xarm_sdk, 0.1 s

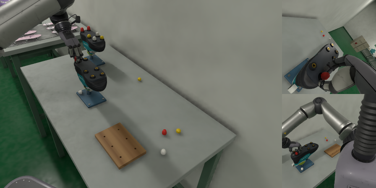R 442 -179 186, 0 0 -100, -48 -88 0, 26, tips 12 20 105, 20 58 105, 6 59 105, -8 34 55. Base. Camera -194 -743 619, 73 31 -61, 40 -92 2
arm.set_servo_cartesian([442.1, -179.1, 185.5, -179.8, 0.1, -28.4])
arm.set_gripper_position(271)
arm.move_thumb(12.1, 20.1, 104.6)
arm.move_index(20.2, 58.2, 105.4)
arm.move_middle(5.6, 58.5, 105.4)
arm.move_ring(-8.1, 34.1, 54.9)
base.move(0.0, 0.0, 0.0)

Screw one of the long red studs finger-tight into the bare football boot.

arm.set_servo_cartesian([441.6, -179.3, 185.7, -179.7, 0.2, 7.1])
arm.set_gripper_position(272)
arm.move_thumb(12.3, 19.9, 104.7)
arm.move_index(20.2, 58.8, 105.4)
arm.move_middle(5.6, 59.0, 104.8)
arm.move_ring(-8.1, 33.7, 54.2)
base.move(0.0, 0.1, 0.0)
